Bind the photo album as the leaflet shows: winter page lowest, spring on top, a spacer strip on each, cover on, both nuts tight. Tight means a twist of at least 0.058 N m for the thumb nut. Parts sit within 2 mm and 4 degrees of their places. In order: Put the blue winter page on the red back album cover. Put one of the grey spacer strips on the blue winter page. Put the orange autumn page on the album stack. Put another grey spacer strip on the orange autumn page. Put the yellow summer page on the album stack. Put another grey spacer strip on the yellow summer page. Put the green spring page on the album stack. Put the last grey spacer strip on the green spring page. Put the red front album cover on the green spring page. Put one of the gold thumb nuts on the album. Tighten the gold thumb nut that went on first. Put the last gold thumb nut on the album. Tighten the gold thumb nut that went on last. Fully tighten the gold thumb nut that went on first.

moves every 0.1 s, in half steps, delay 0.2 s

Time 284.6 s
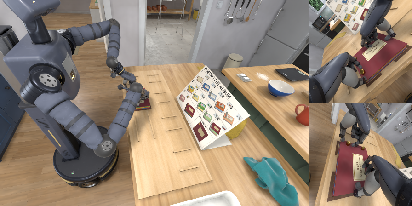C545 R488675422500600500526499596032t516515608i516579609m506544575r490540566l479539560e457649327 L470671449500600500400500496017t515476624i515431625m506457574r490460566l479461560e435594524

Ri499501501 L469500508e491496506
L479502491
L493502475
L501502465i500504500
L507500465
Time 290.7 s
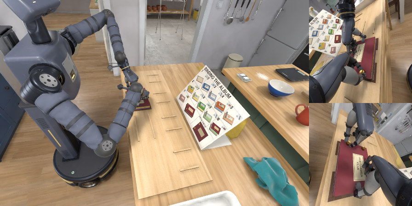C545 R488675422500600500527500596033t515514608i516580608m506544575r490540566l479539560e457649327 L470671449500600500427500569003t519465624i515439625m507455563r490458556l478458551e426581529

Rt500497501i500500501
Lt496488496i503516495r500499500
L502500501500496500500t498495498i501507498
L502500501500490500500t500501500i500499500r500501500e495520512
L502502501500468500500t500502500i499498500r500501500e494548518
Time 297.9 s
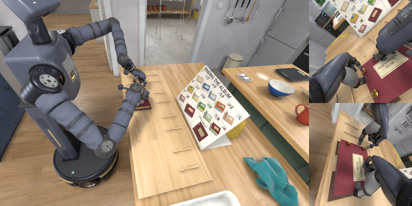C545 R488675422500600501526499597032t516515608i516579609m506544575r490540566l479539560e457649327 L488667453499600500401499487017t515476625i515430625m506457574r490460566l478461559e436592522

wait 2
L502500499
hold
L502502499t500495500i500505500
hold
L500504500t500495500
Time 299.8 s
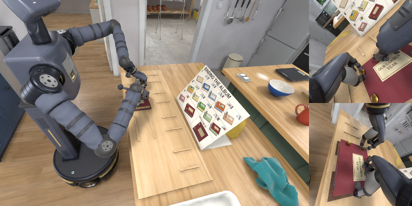C545 R488675422500600501526499597032t516514608i516579609m506544575r490540566l479539560e457649327 L488670453500600500401500487004t515467624i516439626m506457570r490460562l479461556e436594521

L502502501t503476491i504524490m500500497r500500497l500499498
Lt503476491i505525489m500500497l500499498
Rt500499501 L502502499498500501500m500500497r500499498l500499498
Lt502483494i503517493m500500497r500499498l500499498
L502500499500504500500t501488497i502511497
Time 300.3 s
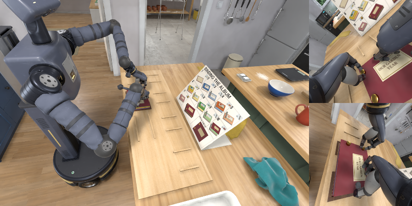C545 R488675422500600501526499596032t515514608i516579609m506544575r490540566l479539560e457649327 L489670453500600500401500487003t515466624i515440625m506456566r490460558l479460553e436594522

L502500499500514500500m500499498r499499499l500499499
L502500499500526500500r499499499e486490516
L502500499500532500500i502512496
L502500501500532500500
L502500499500498500500i502513496r500498499
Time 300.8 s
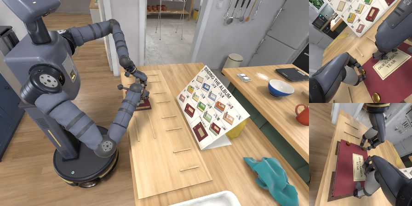C545 R488675422500600501526499596032t515514608i516579609m506544575r490540566l479539560e457649327 L489670453500600500400500497004t515467625i516439626m506455563r490459557l478458551e435594523

hold
hold
hold
hold
hold
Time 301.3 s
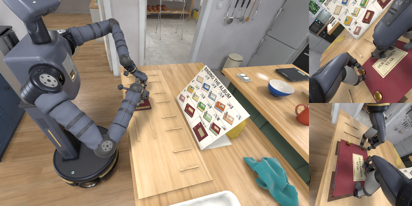C545 R488675422500600501526499596032t515514608i516579609m506544575r490540566l479539560e457649327 L489670453500600500400500502005t515467625i516439626m506455563r490457556l478458551e434594524

hold
Lt503488496i502511496
Ri499502501 L502502499501502502500
L502500499501512502500
L502500499500526500500
L502500499500532500500e485488514
L502500499500532500500
Rt501499501 L502500499500532500500
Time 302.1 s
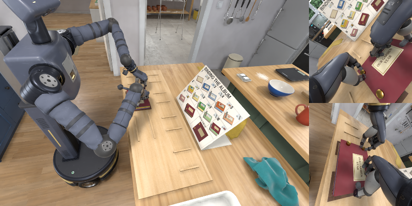C545 R488675422500600500526499596032t515514608i516579609m506544575r490540566l479539560e457649327 L489670453500600500402500518005t516467624i516439626m506455563r490457556l478458551e432592526

L502502499500534500500
L502502499500534500500e493484504
L501500498498530501500
L501500498498518501500t501487496i502512496
Lt501486496i502513496
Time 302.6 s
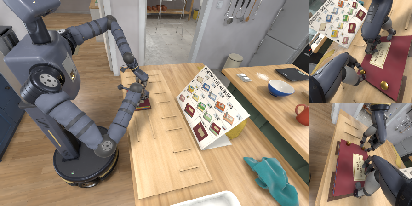C545 R488675422500600500526500596032t516515608i516579609m506544575r490540566l479539560e457649327 L489670453500600501410500544005t516467624i516439625m506455563r490457556l478458551e430590528

L502502499500502500500t501484495i502515495
Lt501482494i502517494
Lt502480493i503518493
L500500500500498500500t501484495i502514495
Ri499501502 L498508501501494502500t501501500i500498500
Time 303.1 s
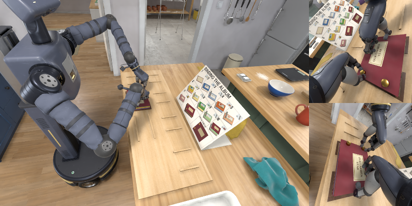C545 R488675422501600500526499596032t516514608i515580609m506544575r491540566l479539560e457649327 L489669453501600500413500549000t516461623i517446624m507455563r490456556l478458551e429588528

L500510500501488502500t500511502i498490502m500501502r500501502l501501501
R499514498i500499501 L501508498501462502500t500516503i498483504m500501504r500502504l501501503
Rt500501500 L499508498500434500500t499514503i497484503m499500506r500503506l501502505e522528482
Rt499501500i500498500 L499510498500420500500i499492501m499500506r500502506l501502505e533526470
L502502499500422500500t499502500i499498500m500500506r500501505l501501504e538518463
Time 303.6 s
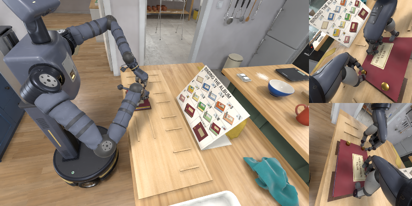C545 R488675422501600501526499596034t516514608i515581609m506544575r491540566l479539560e457649327 L488670453499600500405499531009t515470624i516436625m507456566r490458558l478459553e430590528

R499512498i500499500 L502500499502450499500i500501500m500501505r500500504l501500503
L502500501501480498500l501500502
Lr500500502
R498512501 L501502502m500500501l500500501
hold
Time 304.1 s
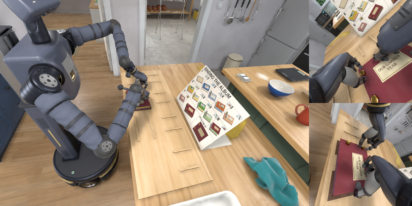C545 R488675422500600501526499596032t515515608i516580608m506544575r490540566l479539560e457649326 L489670453500600500401500487014t515474624i516432626m506457573r490460565l479461559e436594522

hold
hold
L499502502501500502500t500496500i499505500
R498514501 L497504503t501495500i500506500
Lt500495500i500507500
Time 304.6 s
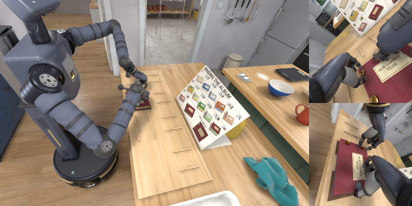C545 R488675422500600500527500596032t515515608i516580608m506544575r491540566l479539560e457649327 L488670453500600500401500487014t515473624i515432626m507457574r490460566l478461559e436594522

Lt500495500i500507500
Lt500496500i501507500
R498512499 Lt500495500i501508500
R498512499 Lt500495500i501509499
Lt500494499i501509498
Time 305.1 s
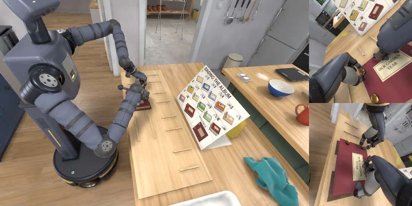C545 R488675422500600500527499596032t515515608i516580608m506544575r491540566l479539560e457649327 L488670453500600500401500487004t515467625i516440627m507456574r490460566l478461559e436594522

Lt500493499i500506498
Lt501492499
R500512500 Li500502499
Lt500496500
Lt500499499i500502499
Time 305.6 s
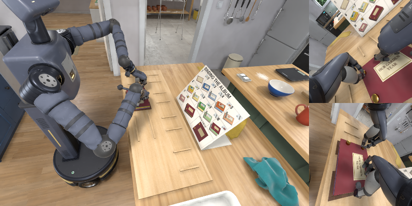C545 R488675422501600500527499596032t515515608i516580608m506544575r491540566l479539560e457649327 L488669453500600500401500487000t515461624i516446626m507457574r490460566l478461559e436594522

Lt500495498i501507498m500500499r500500499l501500499
R500514500 Lt501491497i502512496m500500497r500500497l501500497
hold
Lm500500497r500500497
Lm500500497r500500497l501499498
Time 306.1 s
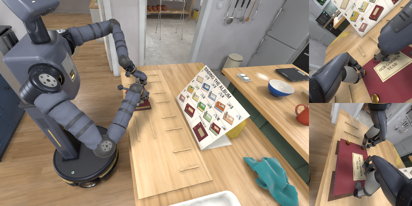C545 R488675422501600500527499596032t515515607i516580608m506544575r491540566l479539560e457649327 L488669453500600500401500487000t515456623i517448625m507456572r490460564l479461557e436594522

Lm500500497l501499498
Lm500500497r500500497l500499498
Lr499500497l500500498
R500512500 Lm500500497l500500498
L491512513m500500497r499500497l500499498
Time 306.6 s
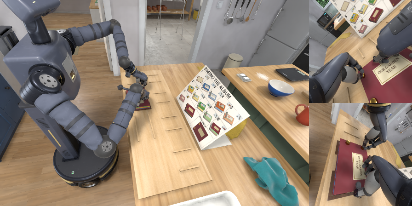C545 R488675422500600501526499596032t515515607i516580608m506544575r491540566l479539560e457649327 L489669452502600499401502488000t507459623i518451624m507456569r491460560l478460554e437594522

Rt500499501 Lm500500497r500499498l501499498
L494508516t510494499
L496498516t510502501i499497501m500501501r500500502l501501501
L498488515t510513502i498485502m499501505r500501505l501502505
L499482513t505520503i497482502m499500506r500500507l501502506
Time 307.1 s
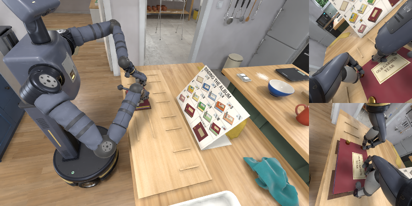C545 R488675422500600501526499596032t516515607i516580608m506544575r491540566l479539560e457649327 L488670452501600499401501488000t506455621i518454623m507456566r491460558l477459552e436594522

Ri500499501 L501488510t504517502i497480501m500500506r500500507l501501506
L502494501i498487501m500500504
R499514498
L504500499
hold
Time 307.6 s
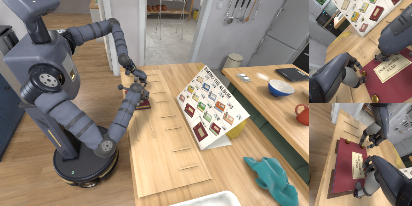C545 R488675422500600500526500596032t516514608i516580608m506544575r491540566l479539560e457649327 L488667454500600500401500487016t515475624i515431625m507456574r490460566l478461560e435592522

Li500501500
hold
hold
hold
hold
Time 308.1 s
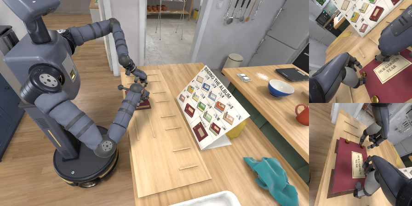C545 R488675422501600500527499596032t515514608i516580608m506544575r491540566l479539560e457649327 L488667453499600500401500487017t515476625i516430626m506456574r490460567l478461560e436592522

hold
hold
hold
hold
hold
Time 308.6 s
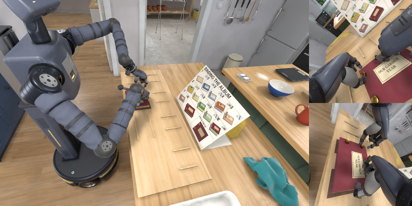C545 R488675422501600500527499596032t515514608i516580608m506544575r491540566l479539560e457649327 L488667453499600500401500487017t515476625i516431626m506456574r490460567l478461560e436592522

hold
hold
hold
hold
hold
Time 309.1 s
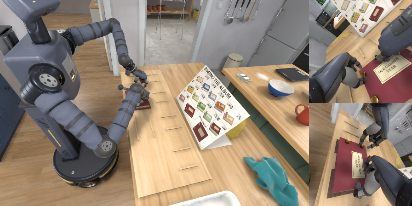C545 R488675422501600500527499596032t515514608i516580608m506544575r491540566l479539560e457649327 L488667453499600500401500487017t515476625i516431626m506456574r490460567l478461560e436592522

hold
hold
hold
hold
hold
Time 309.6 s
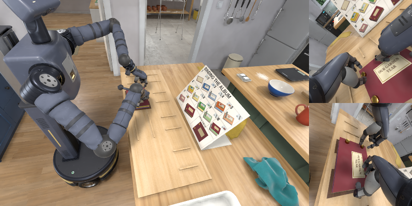C545 R488675422501600500527499596032t515514608i516580608m506544575r491540566l479539560e457649327 L488667453499600500401500487017t515476625i516431626m506456574r490460567l478461560e436592522

hold
hold
hold
hold
hold
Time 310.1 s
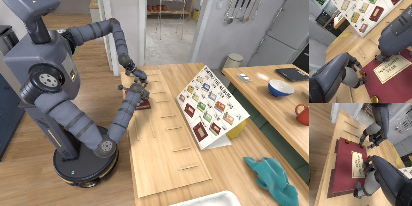C545 R488675422501600500527499596032t515514608i516580608m506544575r491540566l479539560e457649327 L488667453499600500401500487017t515476625i516431626m506456574r490460567l478461560e436592522

hold
hold
hold
R500496500
R498490501
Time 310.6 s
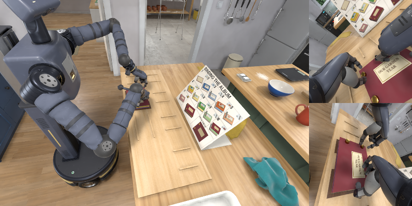C545 R488675422501600500527499596032t515514608i516580608m506544575r491540566l479539560e457649327 L488667453499600500401500487017t515476625i516431626m506456574r490460567l478461560e436592522

R498484501
R498478499
R498484499
L498500501
hold
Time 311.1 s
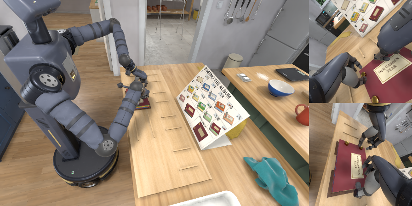C545 R488671421500600500526500596032t515514608i516579609m506544575r490540566l479539560e458648327 L488667453499600500401499487017t515476625i515431626m506456574r490460567l479461560e436592522

hold
R500500500 L497508505500510500500
L494514510500518500500
L496516507
L497516505500504500500
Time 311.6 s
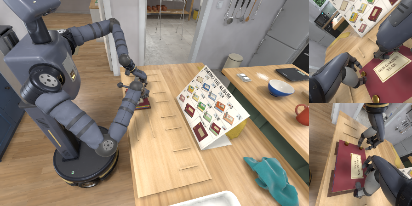C545 R488672421500600500526500596032t515514608i516579609m506544575r490540566l479539560e458648327 L488668454499600500400499494017t515476625i515431626m506456574r490460567l479461560e434593524

L500510500
hold
hold
hold
hold
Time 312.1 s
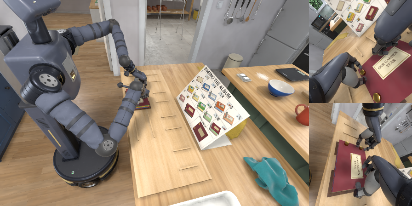C545 R488672422500600500526500596032t515514608i516579609m506544575r490540566l479539560e458648327 L487670455499600500400499496017t515476625i515431626m506456574r490460567l479461560e434594525

hold
hold
L498500499
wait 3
R500508500
R500522500
R500530500
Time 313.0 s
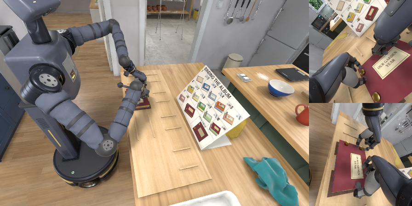C545 R488672422500600500526500596032t515514608i516579609m506544575r490540566l479539560e458648327 L487670455499600500400499496017t515476625i515431626m506456574r490460567l479461560e434594525

R500526500
R498522499
R498518499
R498514501
hold
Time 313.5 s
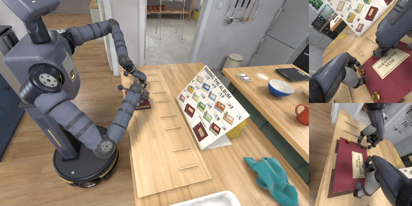C545 R488675421501600500527499596032t515515607i516580608m506544575r491540566l479539560e457649326 L487670454500600500400500496017t515476625i516431626m506456574r490460567l478461560e434594524

R500514500
hold
Ri500500501
hold
hold
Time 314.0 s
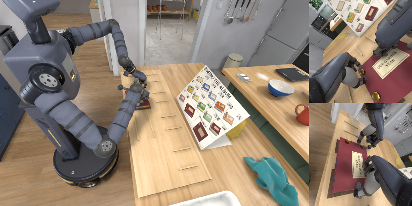C545 R488675422501600500527499596032t515514608i516580608m506544575r491540566l479539560e457649326 L487670455499600500400500496017t515476625i516431626m506456574r490460567l478461560e434594524

L503500510
R498512499 L499502519
L483502521
L468502513
L475502492
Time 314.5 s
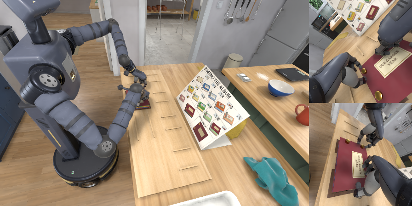C545 R488675422501600500527499596033t515514608i516580608m506544575r491540566l479539560e457649326 L486670457499600500400499496017t515476625i516430626m506456574r490460567l478461560e431595527

L493502475e515498488
L502502462498502501500e526496472
L509500458
L538500465
L565498480i501505499
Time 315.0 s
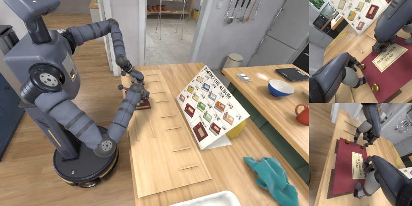C545 R488675422501600500527500596032t515514608i516579608m506544575r491540566l479539560e457649326 L483671455500600500400500494019t515476625i514426626m507456574r490460567l478461560e433595525

L551502505
R498512501 L519500526
L502500539
L495500536e479490522
L463510524
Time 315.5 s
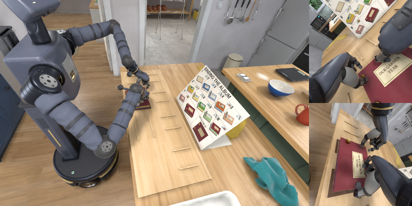C545 R488675421501600500527499596032t515515608i515580608m506544575r491540566l479539560e457649326 L492670454499600500400499496020t519479625i515431625m506456574r490460567l478461560e435595523

R502514499 L436510503
L448504483
L480500472
L500502461i500501500
L511500456
